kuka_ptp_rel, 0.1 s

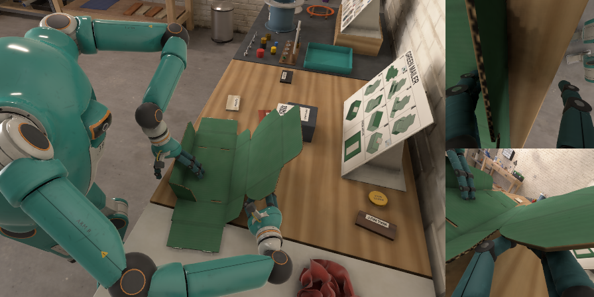R joints 52 49 -25 58 140 -79 -44, 563 -206 64, 9 99 -12, 81 0 59, 0, tips 0 -1 143, 12 0 145, -12 0 145. L joints 104 27 -93 119 -120 77 -79, 356 -51 -4, 27 -9 -96, -91 31 -28, 126, tips 0 75 145, 12 -72 147, -12 -72 147. Torso joints 432. Base. Camera 363 -716 742, 14 70 -70, 98 -18 1

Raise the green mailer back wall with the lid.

R: PTP_REL {A1 -0.26, A2 -0.19, A3 0.48, A4 0.24, A5 -0.14, A6 -0.90, A7 -2.02}
R: GRIP(0.5)
L: GRIP(115.3)
